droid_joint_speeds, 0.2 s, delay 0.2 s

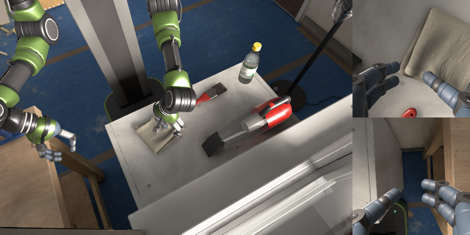R joints 29 -2 103 44 -106 63, 472 -330 951, 31 1 -95, 3 -100 0, 30, tips 0 -24 146, 12 23 147, -12 23 147. L joints -18 20 62 27 -102 52, 525 35 860, 12 4 -99, -82 -56 -12, 32, tips 0 25 145, 12 -24 146, -12 -24 146. Torso joints 771. Camera 866 -78 1633, -43 18 -89, 46 89 -5

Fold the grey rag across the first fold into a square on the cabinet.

[0.00, 0.00, 0.00, 0.00, 0.00, 0.00, 0.77, 0.000, 0.000, 0.000, 0.000, 0.000, 0.000, 0.000, 0.000, 0.000, 0.04, 0.48, -1.10, -0.11, 0.20, -0.66, 0.74, 0.000, 0.000, 0.000, 0.000, 0.000, 0.000, 0.000, 0.000, 0.000, 0.000]
